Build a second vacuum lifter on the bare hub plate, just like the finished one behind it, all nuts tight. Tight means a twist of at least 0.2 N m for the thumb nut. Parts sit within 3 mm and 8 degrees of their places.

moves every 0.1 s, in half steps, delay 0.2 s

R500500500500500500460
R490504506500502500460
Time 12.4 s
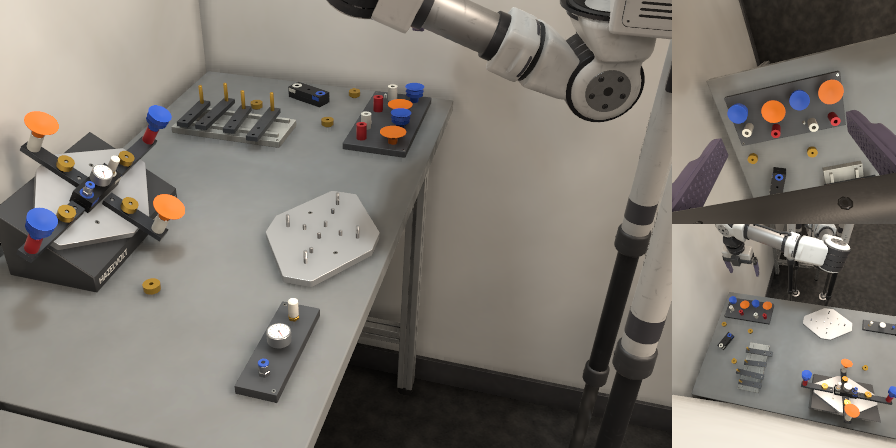C534 R544619597500600500470500405110e510575513

R475512517500504500460
R456522528500506500500
R442530539500508500500
R430534546500510500460e495526526
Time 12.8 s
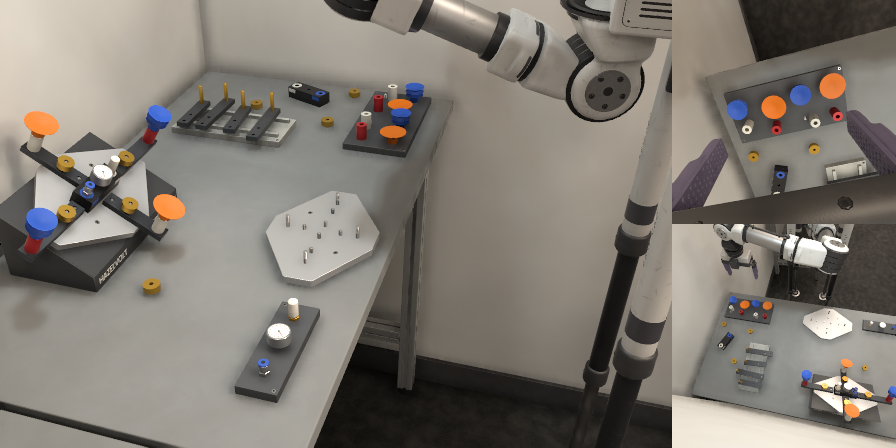C534 R540621599500600500468500405102e510576514

R421538551500512500465e496526533
R419538555501514502500e498526536
R419540555501514502500e499530542
R417540556501514502500e501534546
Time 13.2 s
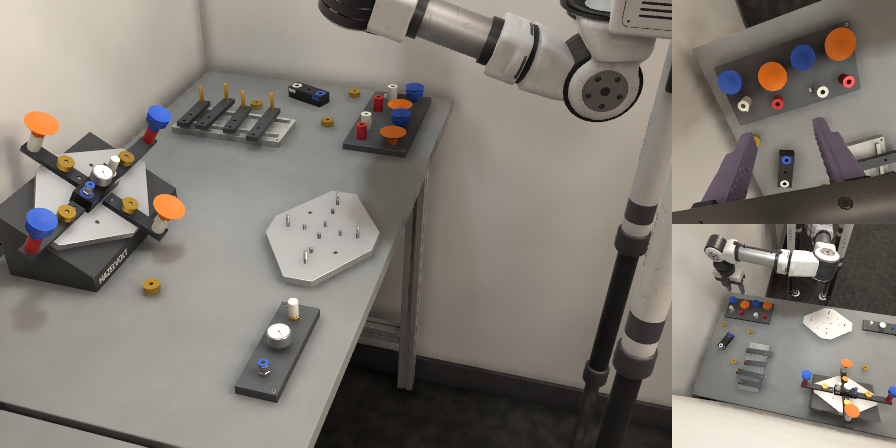C534 R523629611501600499459500409046e509583522

R417540556503514501500e504530551
R418542553503514501500e507530552
R419546552501514502500e512530556
R423556550501512502500e515532561
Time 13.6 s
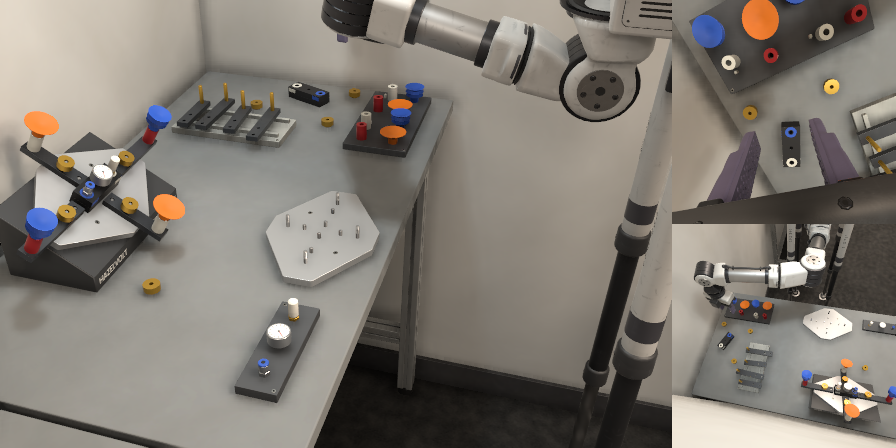C534 R507637622501600500451500413046e509588530

R431564548501512502500e518536559
R440572540501512502500e519540552
R454576532501512502500
R470572520501510502500
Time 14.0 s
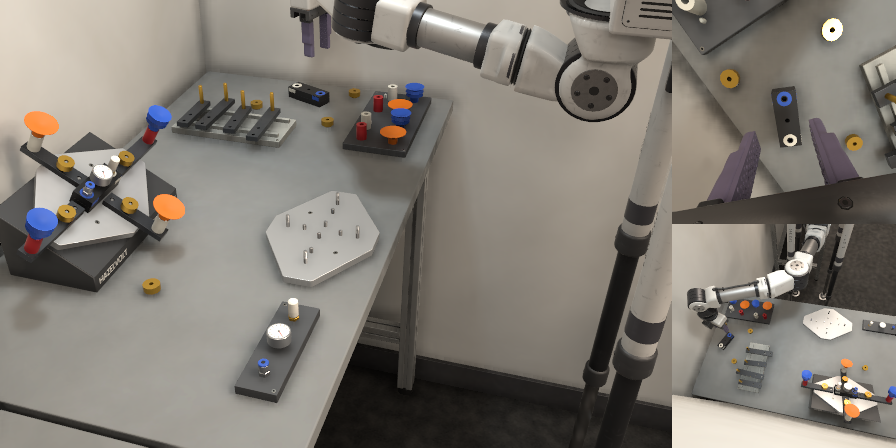C534 R492650632501600499443500418046e512596543

R486558511502508503500
R494536506501506502500
R499514503
hold
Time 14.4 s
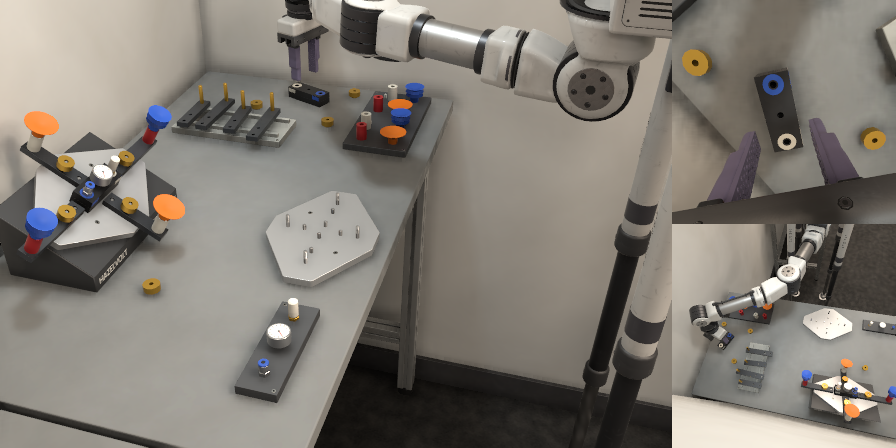C534 R486664636500600499437500422046e515604549

hold
R499504498
R507520496
R513536495
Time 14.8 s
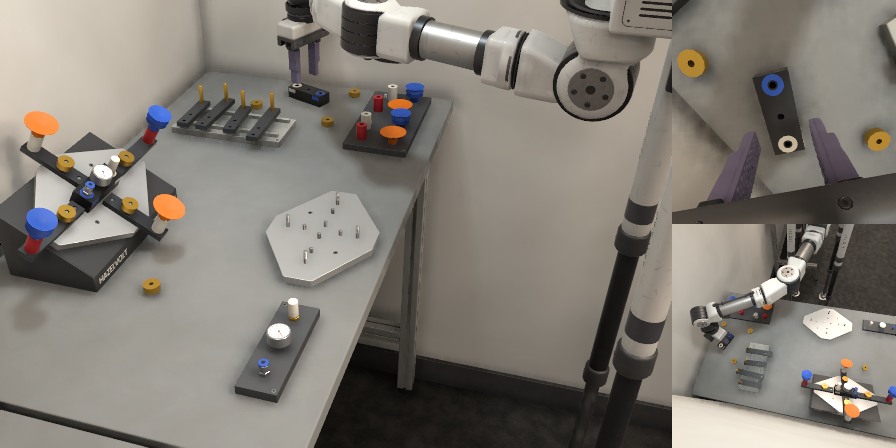C534 R486664636500600499437500423046e515605550

R510540497
R502534499e499510494
R499520498
hold
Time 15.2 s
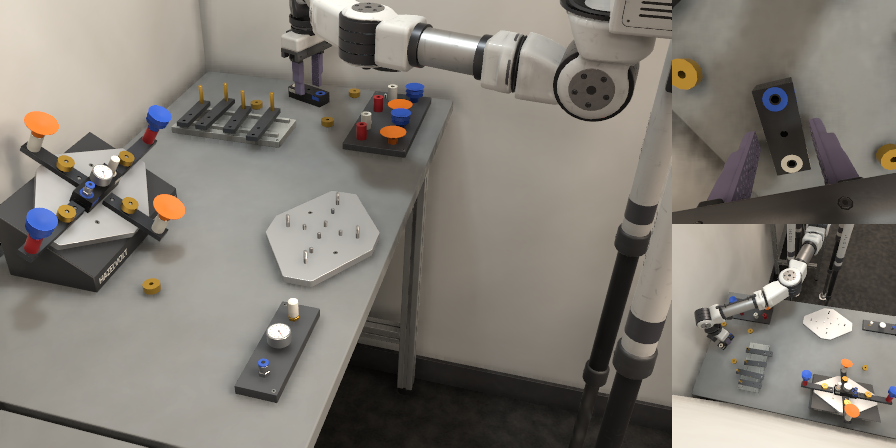C534 R488672635500600499436500423046e514609548

R500498500
R500500500503500501460
R500500500502500499460
R500500500500500500460
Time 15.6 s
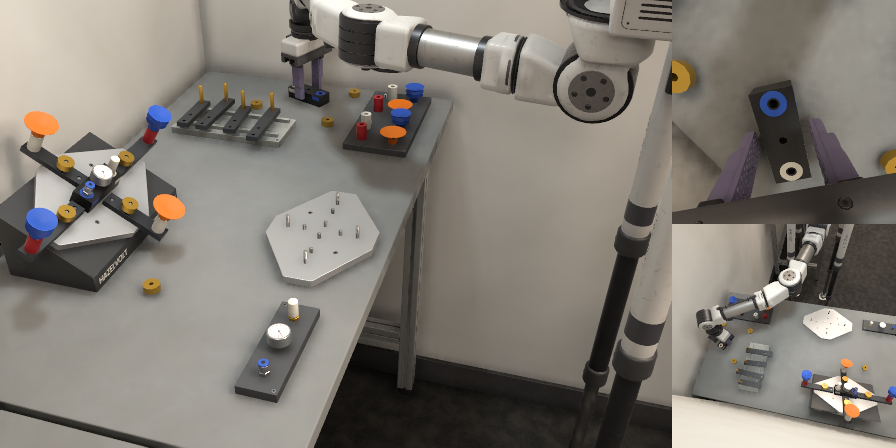C534 R488673635500600500436500423046e514609548

hold
hold
hold
R500500500500500500465
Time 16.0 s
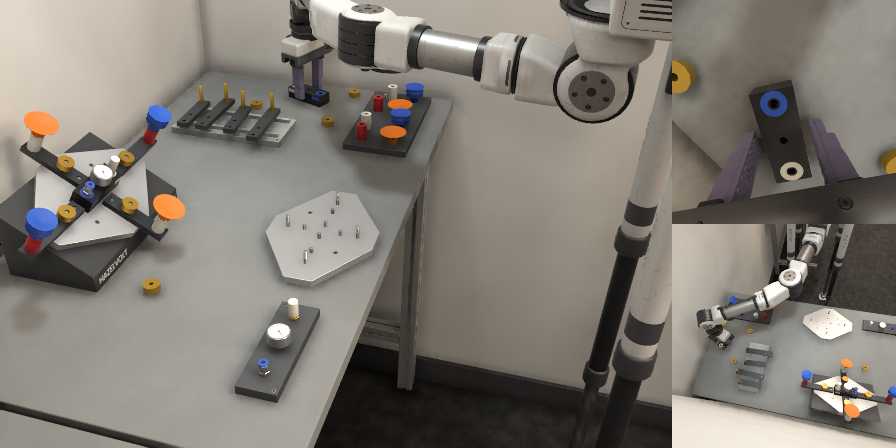C534 R488673635500600500436500423042e514609548

hold
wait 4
R501480495500502500500
R502460483500504500500
R503450459500512500500
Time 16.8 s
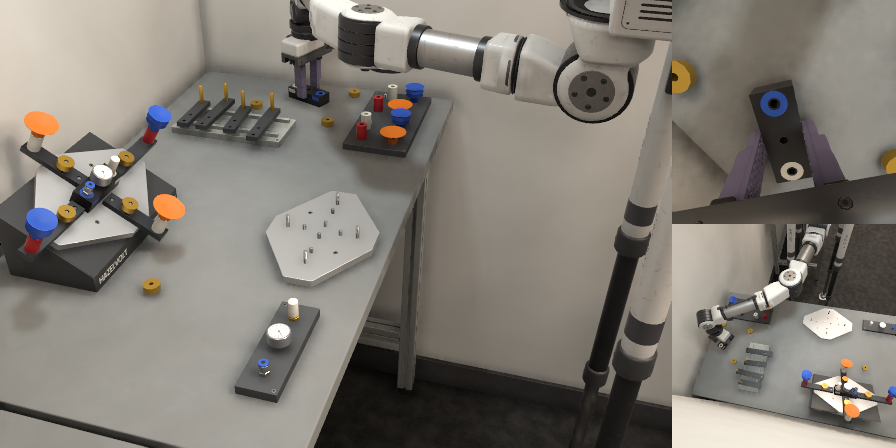C534 R488673635500600500436500423033e514609548

R504454432500520500500
R507466410499526498500e466474404
R508478395499528498500e470476390
R509488390499528498500
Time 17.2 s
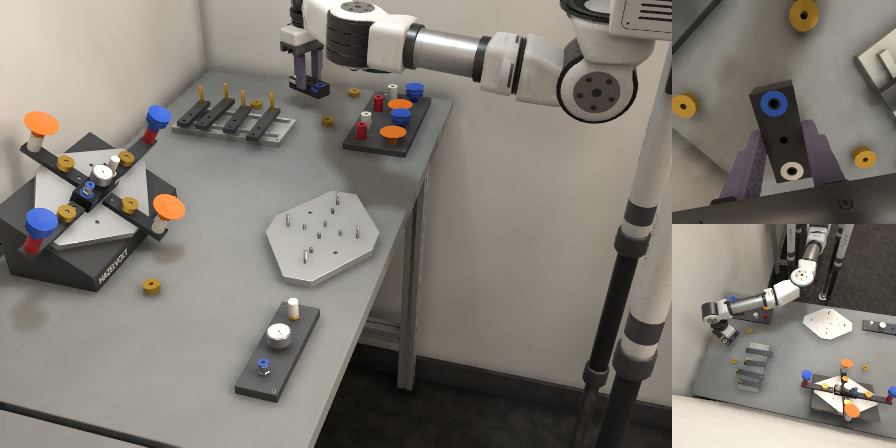C534 R489663622500600500427500432033e508603532

R509494390499528498500
R509496390499528498500
R509496390499528498500e500494393
R508496388499528498500e507492394
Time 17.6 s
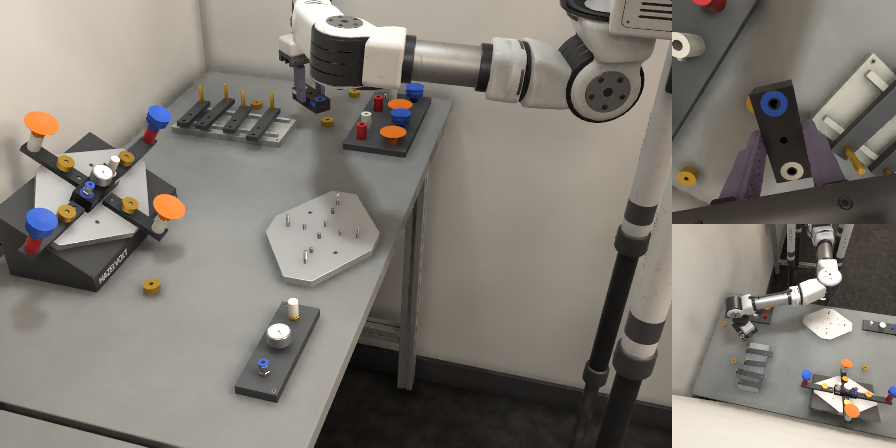C534 R490661598500600500414500449033e504602507

R508496388500528500500e514496390
R509498390500528500500e520500393
R509498390499528498500e528496398
R509498390499528498500
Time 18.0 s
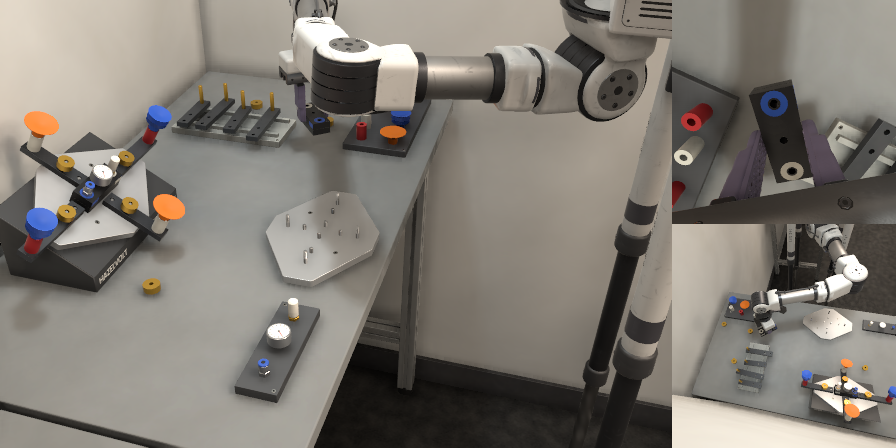C534 R492660577500600501406500465033e505601489

R509496390500528500500
R509496390498528501500e547504403
R509498390497528499500e553498409
R508498391499528498500e562498408
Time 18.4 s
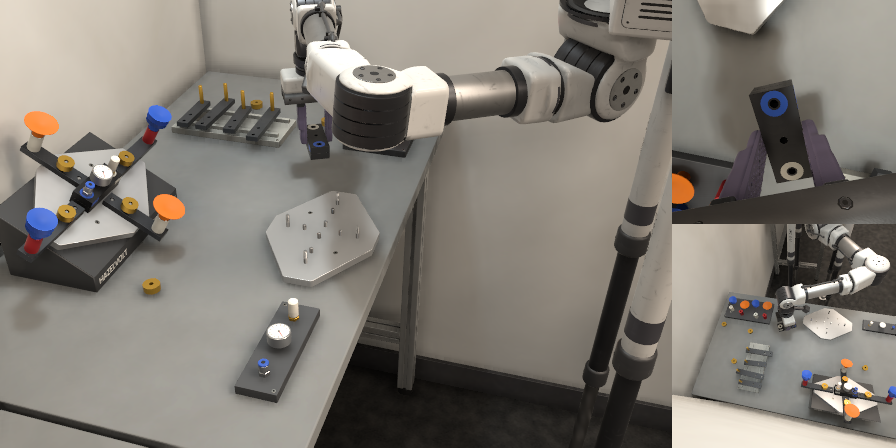C534 R493660550499600500401499488033e515602461

R508498391499526498500e569502408
R508496391500526500500e572506418
R509498393500528500500e576504425
R509502397500526500500e577506434
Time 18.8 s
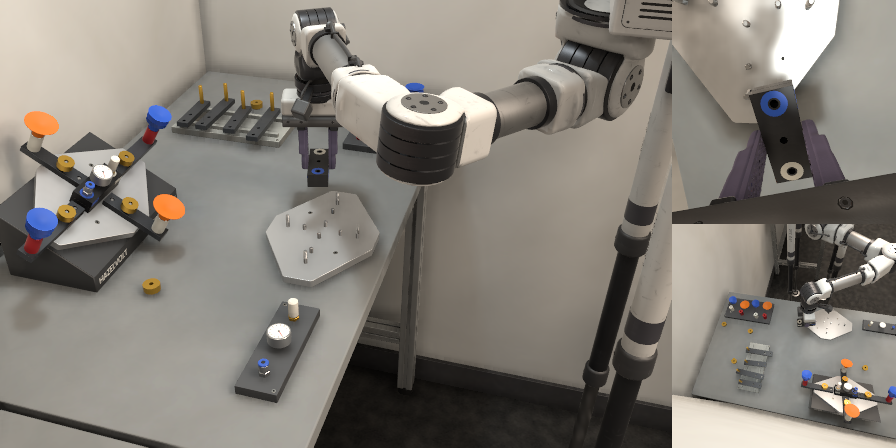C534 R495659530500600500400500506033e526602447

R508504407499524498500e571506444
R506510427499520498500
R505514449498514501500
R503510473
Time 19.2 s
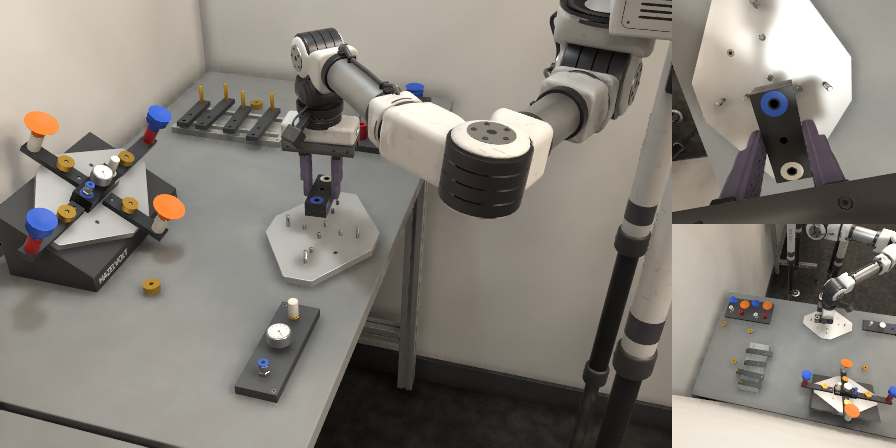C534 R496660507500600500404500526033e545604430

R501502490500502500500
hold
hold
R497512502
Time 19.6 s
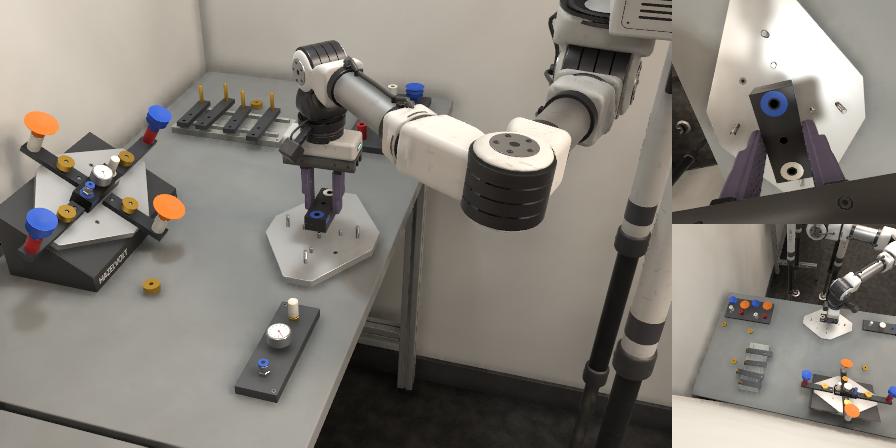C534 R496662503500600500404500529033e548605428

R495526503
R497524502
R498516501
R500512500
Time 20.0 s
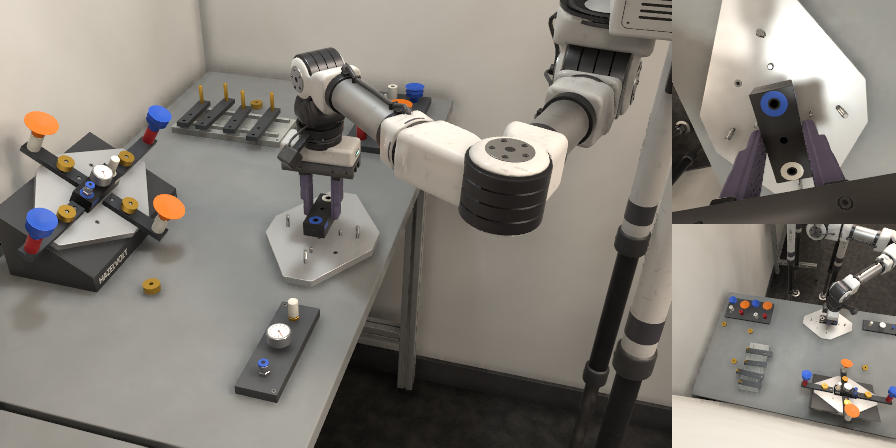C534 R496665504500600500404500529033e547607428

R500512500
R500512500
R500512500
R500508500
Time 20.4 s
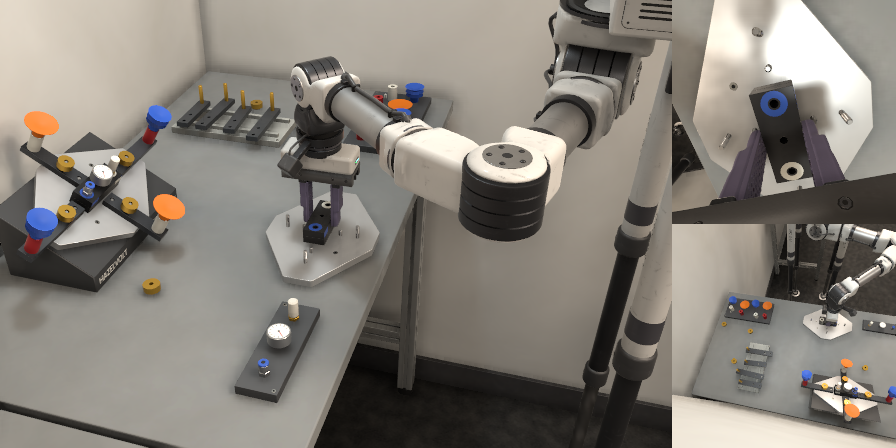C534 R496668504500600500404500529033e547609428

hold
hold
R500502500500500500510
hold
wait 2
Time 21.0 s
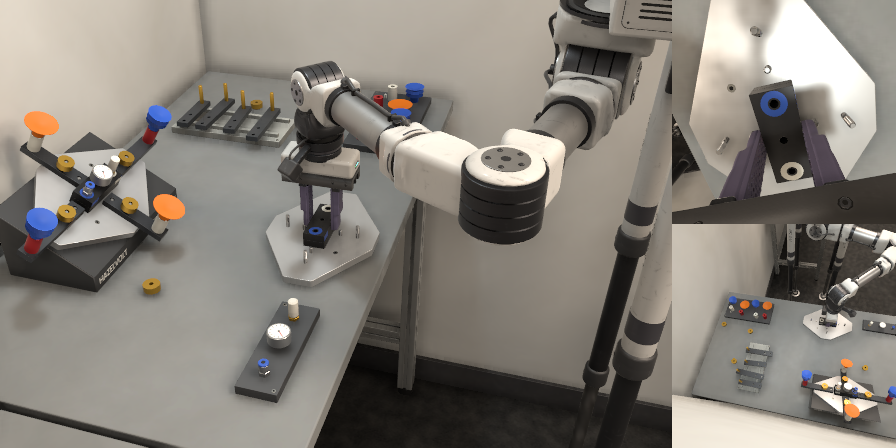C534 R496669504500600500404500529033e547609428

hold
hold
R500482496e502484496
R496466486500500500482
R491466461
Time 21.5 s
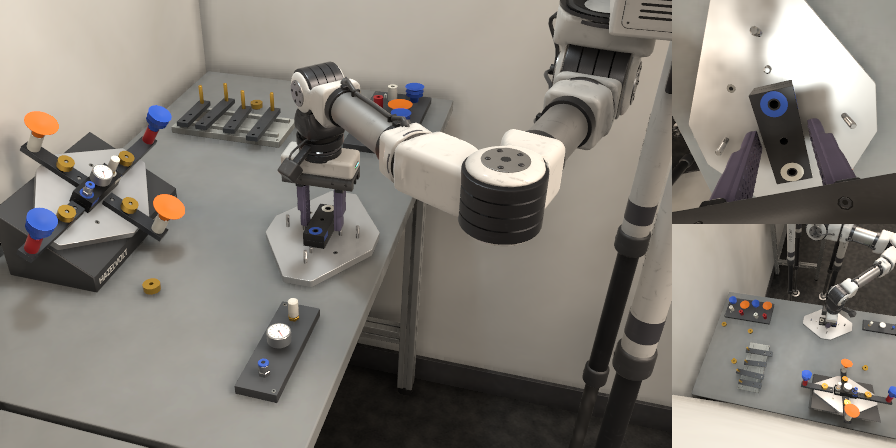C534 R496669504500600500404500529043e547608428

R486476434500498500500
R482484413
R481490404e551494477
R479492401500498500500e547488482
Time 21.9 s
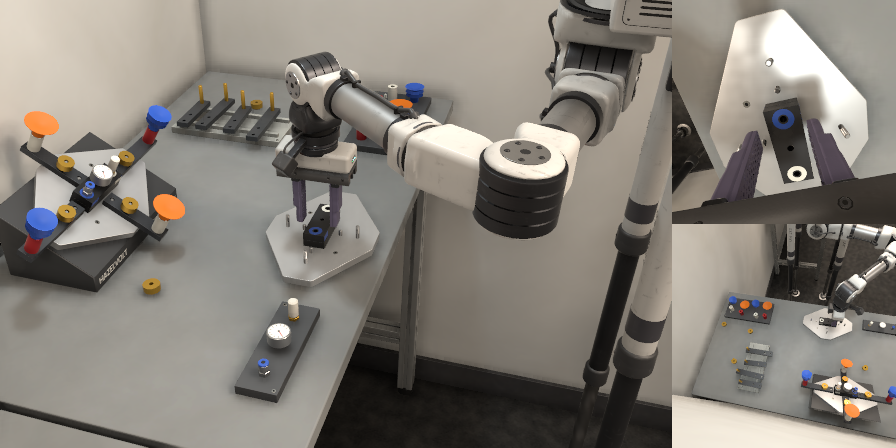C534 R493663493500600500404500528028e555606424

R479494401
R479496401
R478498399498498501500e532498488
R478498399e527498491
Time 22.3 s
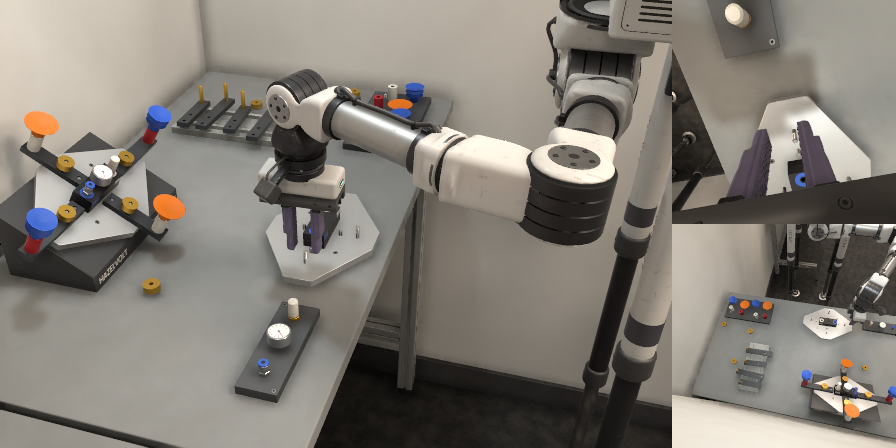C534 R489662475500600501404500528025e563605421

R479498401498498501500e522496494
R479500401500498500500e514500496
R480498403500498500500e508498498
R482502406e502500499
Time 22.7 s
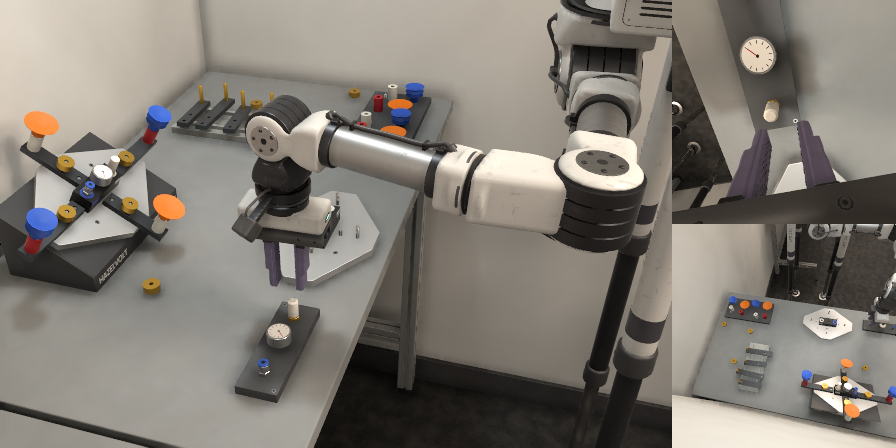C534 R483661450500600500404500526025e569605418

R484508417498498501500e500502500
R486512436
R490512455
R496508477
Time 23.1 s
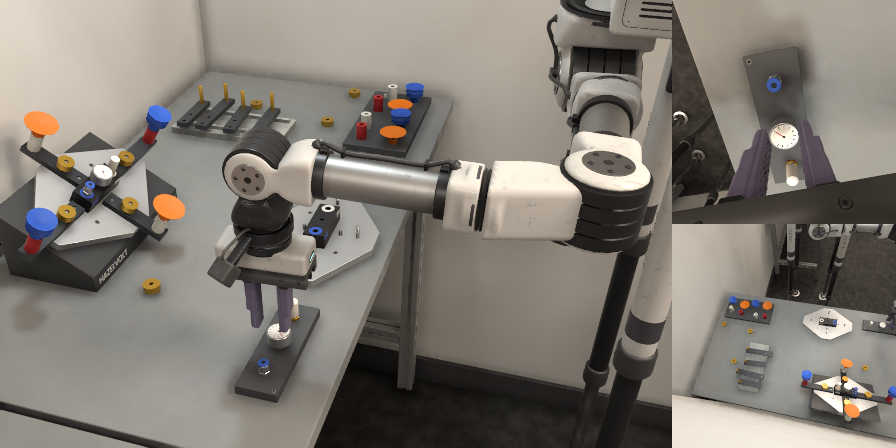C534 R479662431500600500403500525025e569606418

R498504492
hold
hold
R500514496500506500500
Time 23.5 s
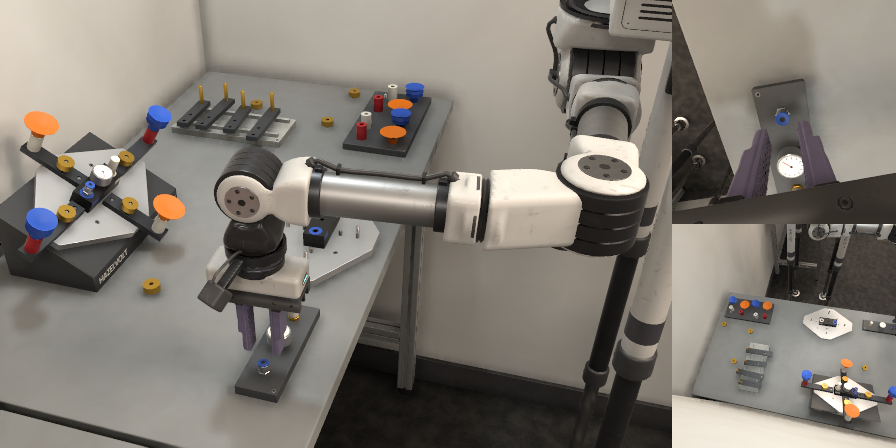C534 R478663427500600500403500525025e569607418

R498530489500512500500
R498536492
R499532498
R500520500
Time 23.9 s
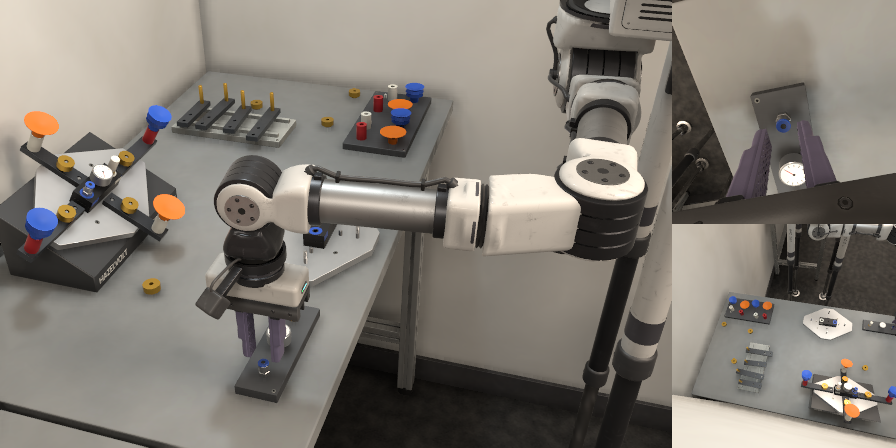C534 R478667426500600500405500530025e569609418

hold
hold
R500500500500500500474
hold
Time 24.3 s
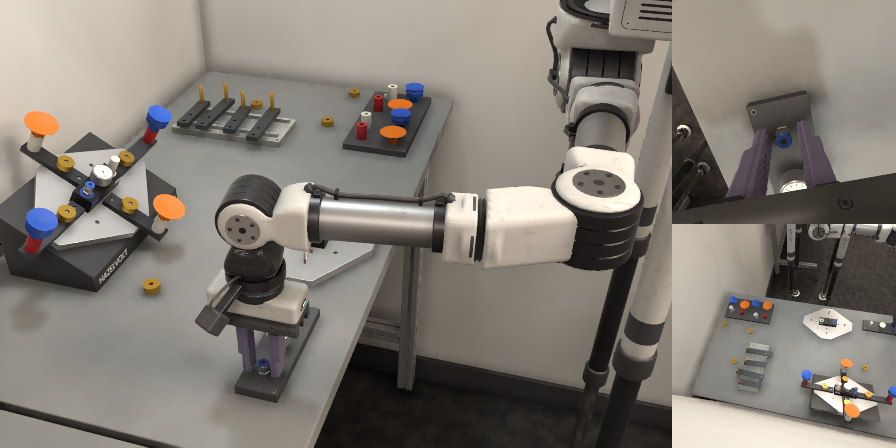C534 R478671426500600500405500530025e569611419

hold
hold
hold
hold
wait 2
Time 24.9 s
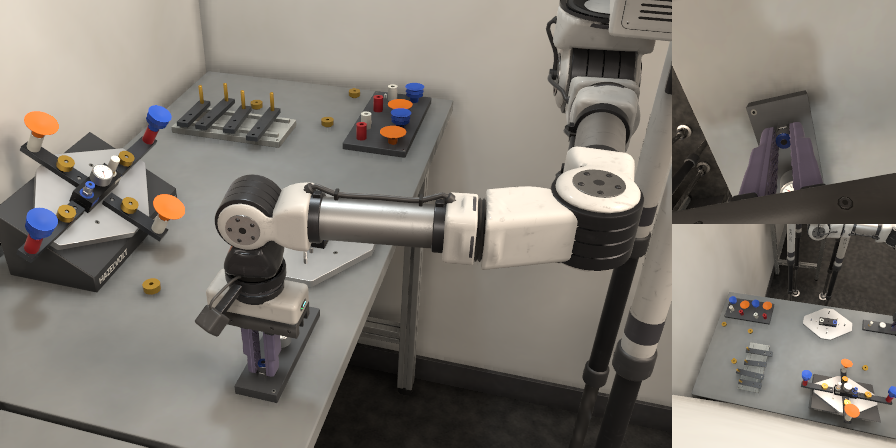C534 R478671426500600500405500530012e569611419

R501478502
R502456508e502474499
R506444534e504464500
R511446563
R520460588
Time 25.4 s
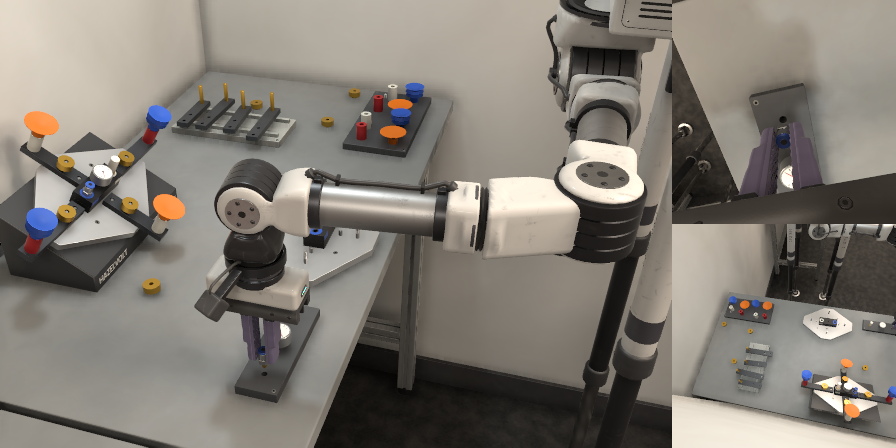C534 R478665427500600500405500530012e569608418

R521474603e498484501
R523488610e492490502
R524494611e484496505
R522498612e475498508
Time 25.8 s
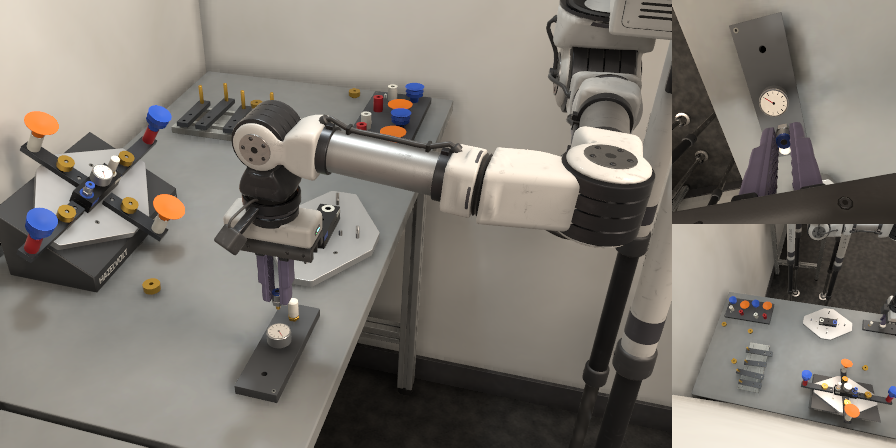C534 R483657450500600499405500530012e569603419

R522496612e469494511
R522496612e463496512
R523498610502498499500e456494516
R521502606
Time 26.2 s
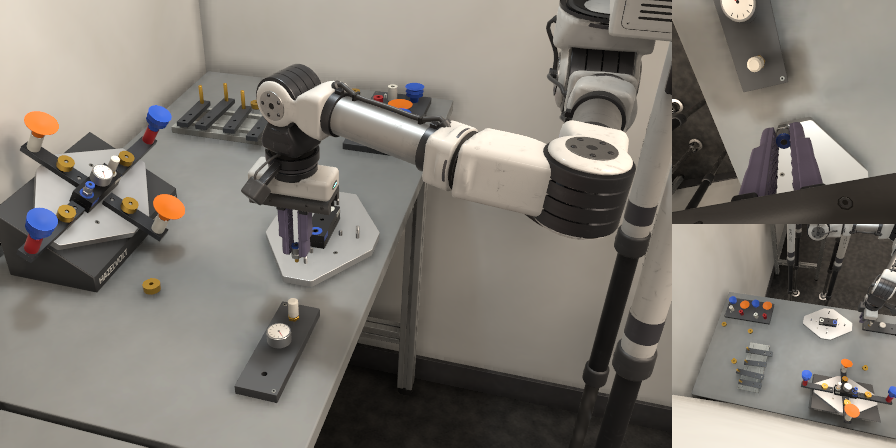C534 R488656471500600499405500530012e565602420

R520508597
R515510577
R511512554
R506510526
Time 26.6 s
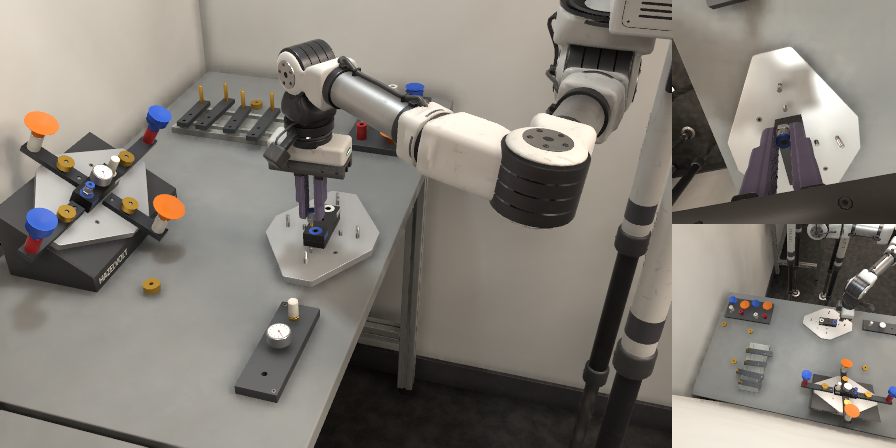C534 R493657493500600500404500529012e555602424

R502504508
hold
hold
R496508493e503498498
R495516487e507502496
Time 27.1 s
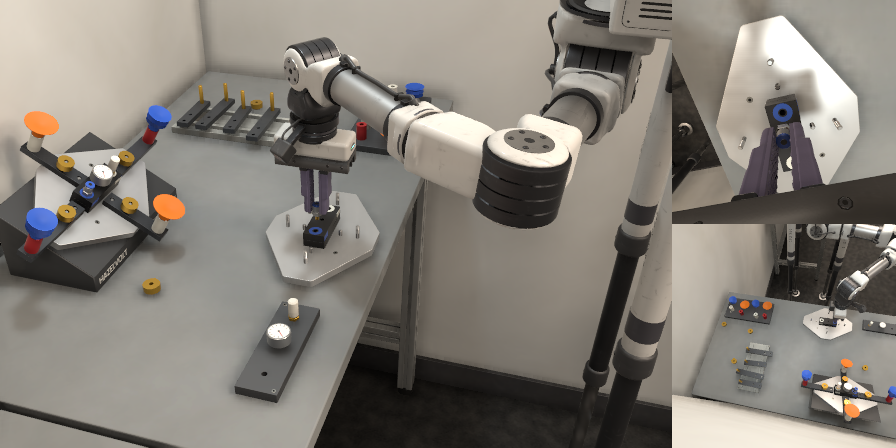C534 R494659498500600500404500529012e551603426

R496518489e505504497
R500516496
R500514500
R500514500
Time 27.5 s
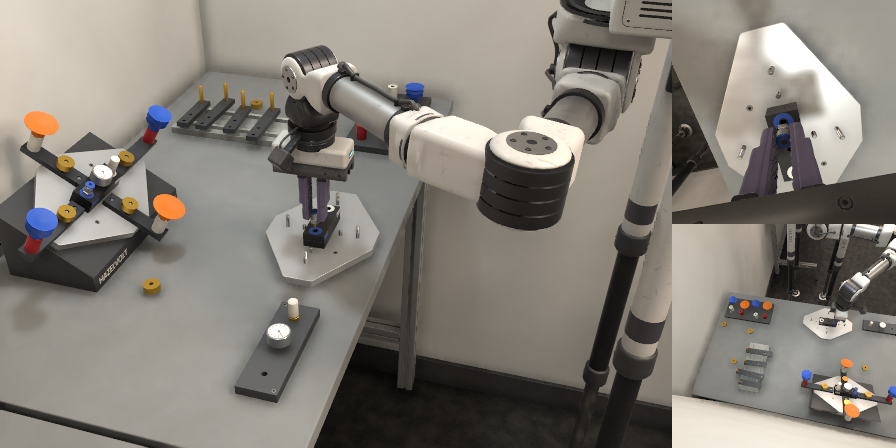C534 R493661496500600500404500529012e552603426

R500510500
hold
hold
hold
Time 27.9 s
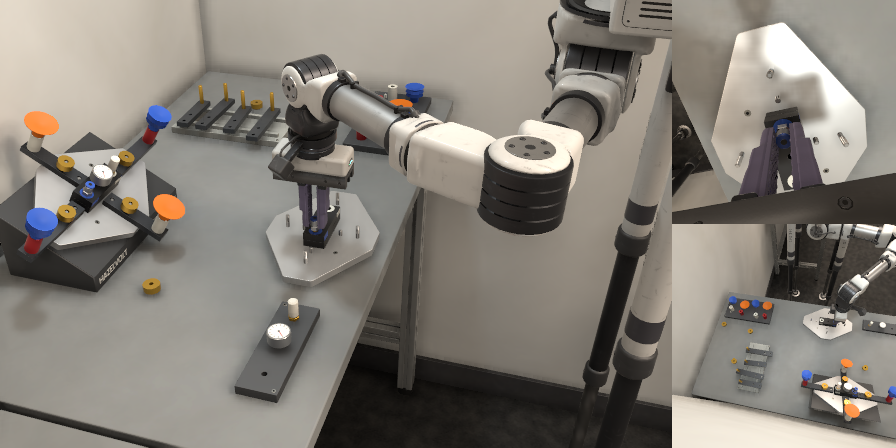C534 R493664496500600500404500529012e552605426

R500506500
R500512500
R500518500
R500526500
R500526500
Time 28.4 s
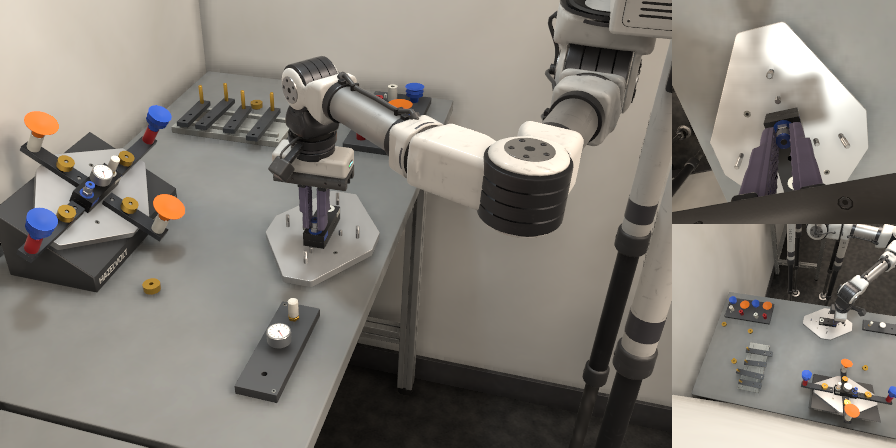C534 R493665496500600500404500529012e552605425

R500522500
R500508500
R500496500
R500492500
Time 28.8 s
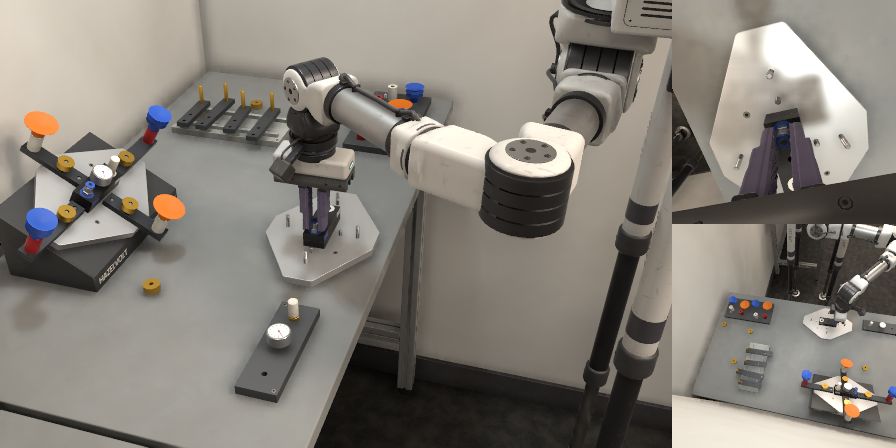C534 R493665496500600500404500529012e552606425

hold
hold
hold
R500504500
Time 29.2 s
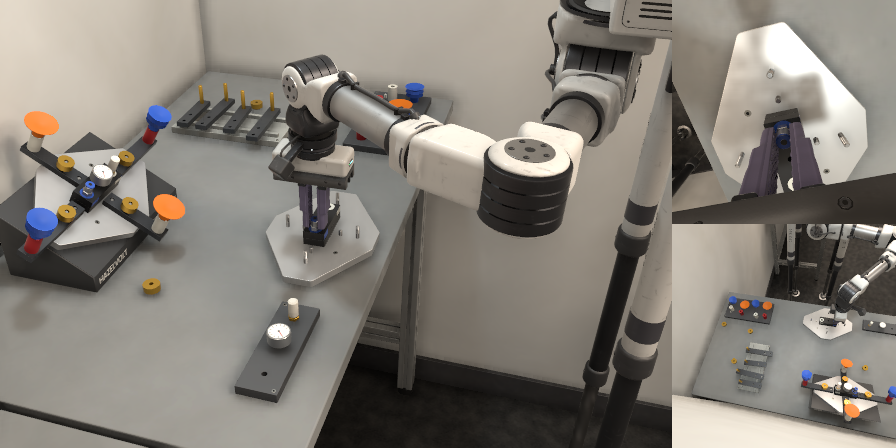C534 R493664496500600500404500529012e552605425

R500506500500500500511
R500504500
hold
hold
hold
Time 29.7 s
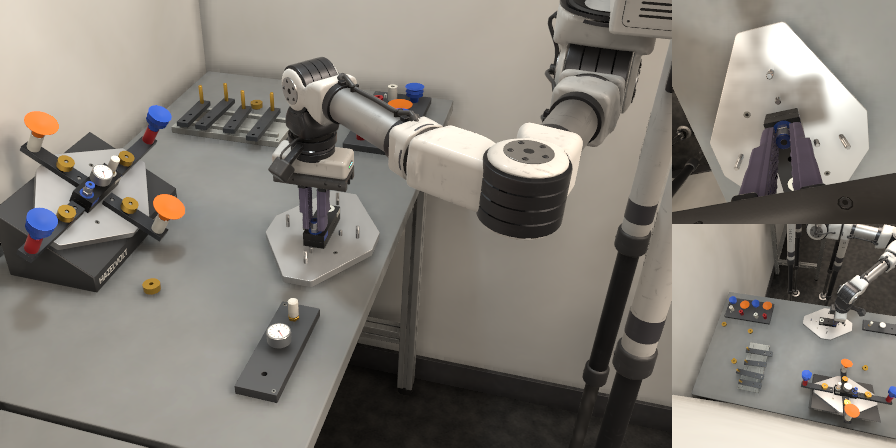C534 R493665496500600500404500529012e552606426

hold
R500482496
R496466486500496500521
R492468458500484500500e523478491
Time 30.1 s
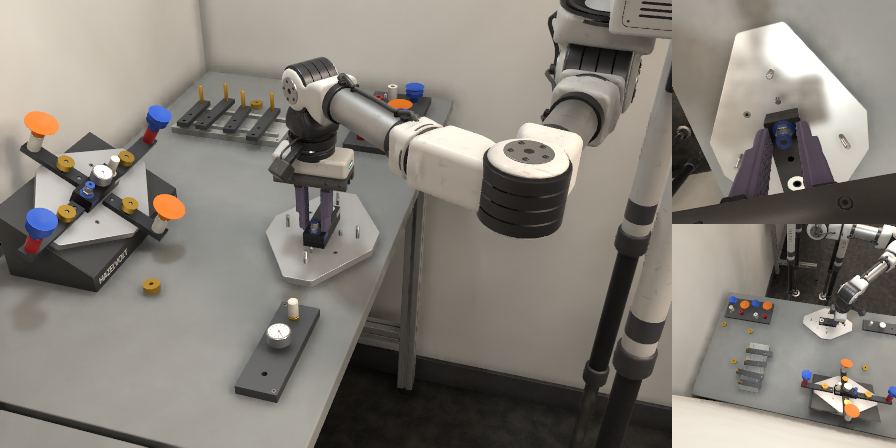C534 R493663495500600500404500529023e552605425

R486480429500474500500e538484485
R482488411500468500500e546492480
R481494404500464500500e546500480
R483502403500462500500e542498485
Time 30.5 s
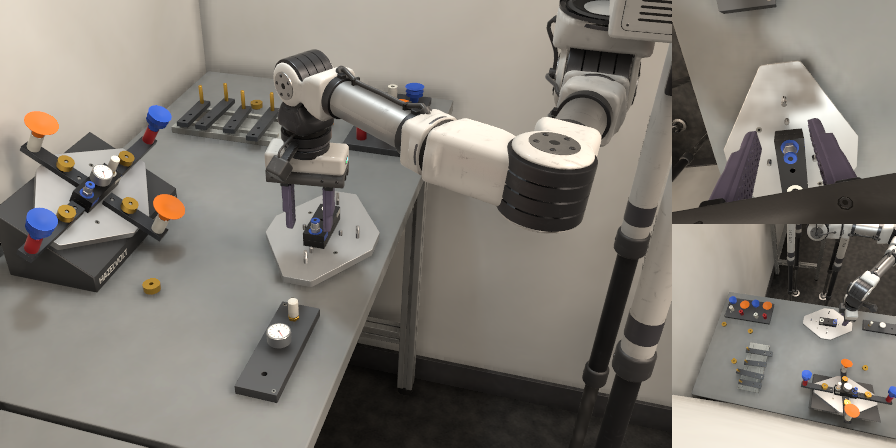C534 R490658482500600500401500513044e559602422

R483506403500464500500
R482504402500464500500
R480504403500464500500
R482508406499466498500e518502494
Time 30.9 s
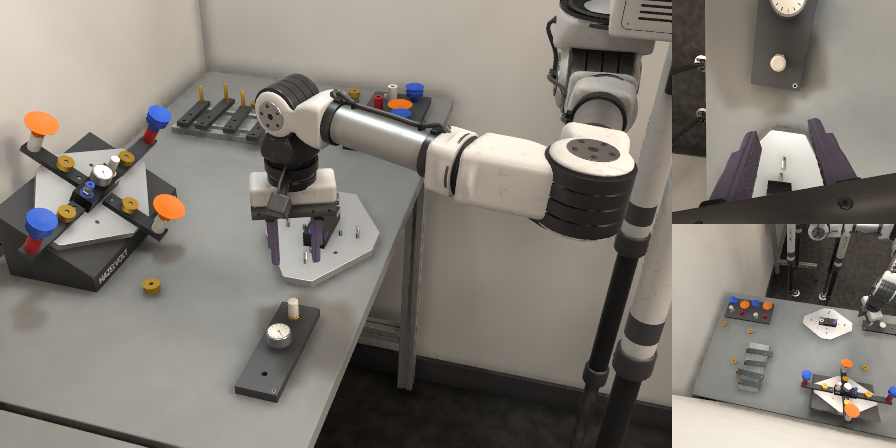C534 R486659464500600500401500488044e566602420

R483510415497468499500e510500497
R486514434498474501500e508502498
R491518454498480501500e508508498
R497512476e506504499
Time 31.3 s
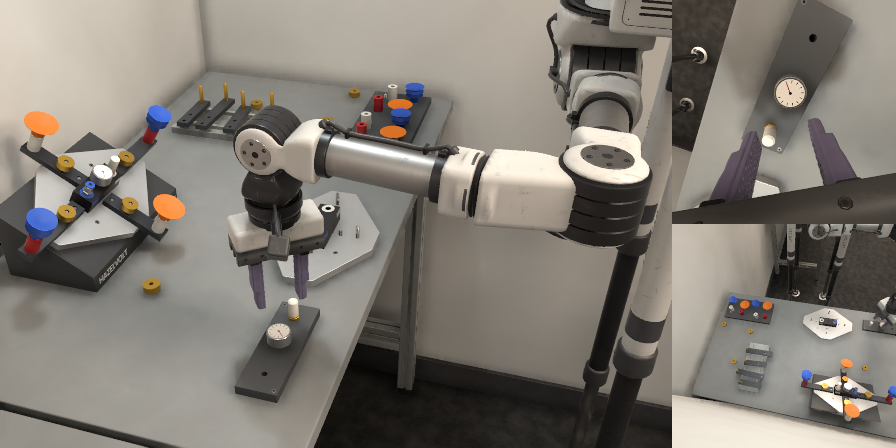C534 R482660445501600500407501464044e569604418

R498502492500496500500
hold
hold
R501514495
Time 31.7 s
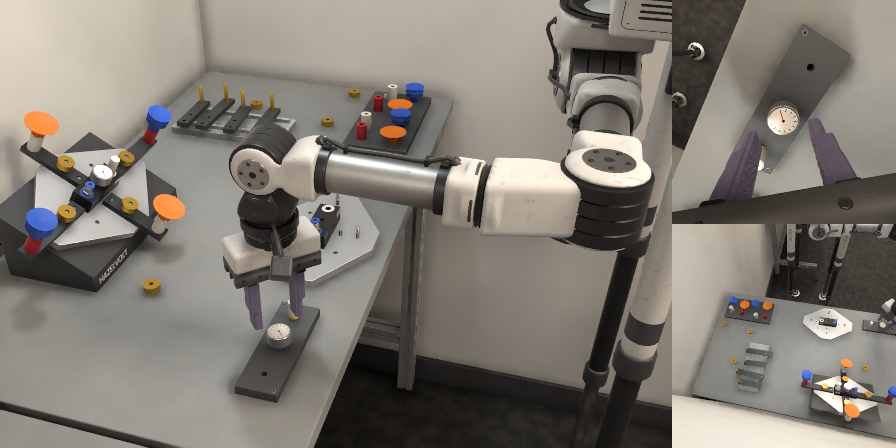C534 R481662440500600500409501457044e570604418

R504528491
R503536494
R501536497
R500522500
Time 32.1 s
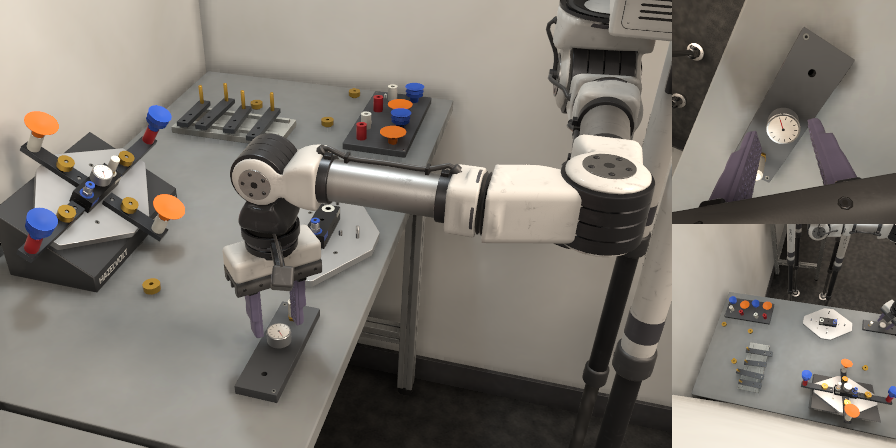C534 R482666439500600500409500457044e570606418

hold
R500500500
R500500500498500501460
R500500500498500501460
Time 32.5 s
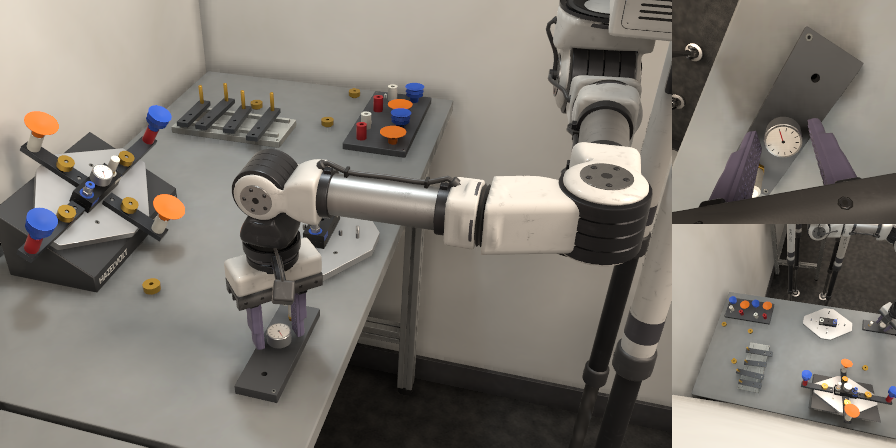C534 R482670439500600500409501458044e571609418

R500500500500500500460
hold
R498500501500500500468
hold
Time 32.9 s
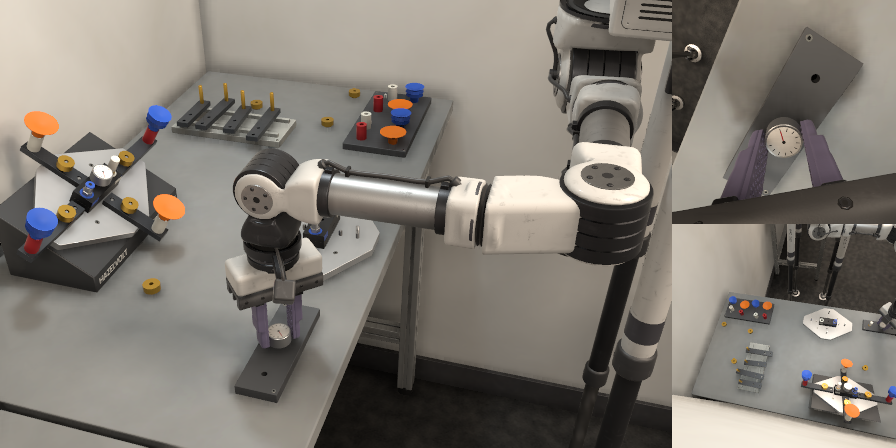C534 R482670439500600500409500458031e571609418

R500500500
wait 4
R500478500
R500456504
R504440523e497462502
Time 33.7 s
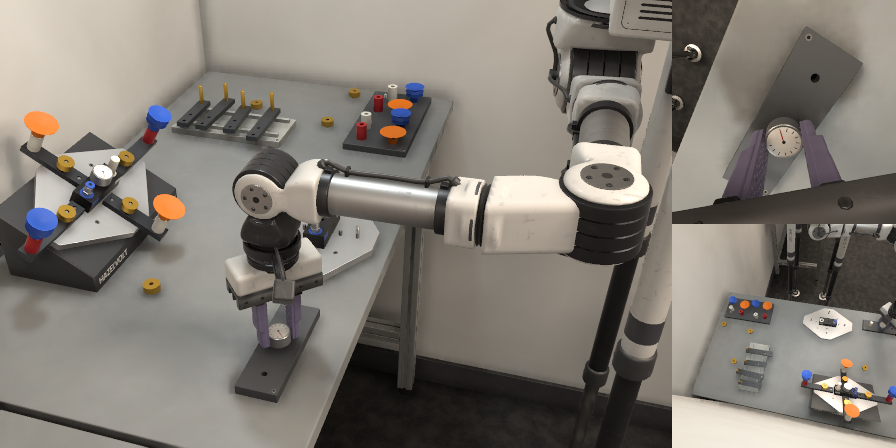C534 R482670439500600500409500458030e571609418

R510438548e495460503
R512450576e489470504
R517468597e482484506
R518482605e479484508
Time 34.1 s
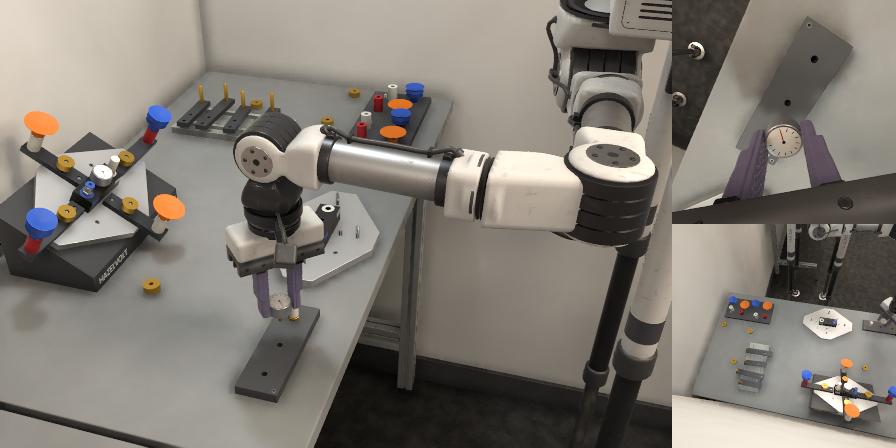C534 R483659444500600499409500457030e570602418

R519490607502498499500e469492511
R518492610e463496512
R518496610e456492516
R518500610e453492518
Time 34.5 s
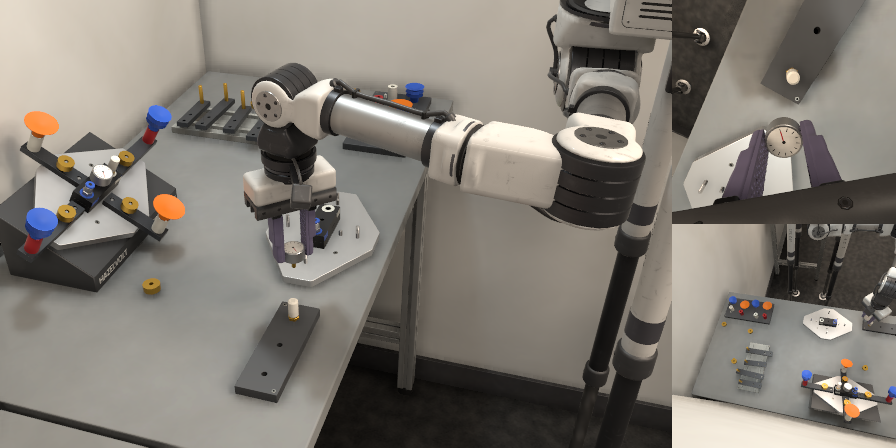C534 R487654466500600499410500457030e566599420

R519502607e445492525
R519504603500498500500e443492529
R516510595e446498527
R512518572e456506524
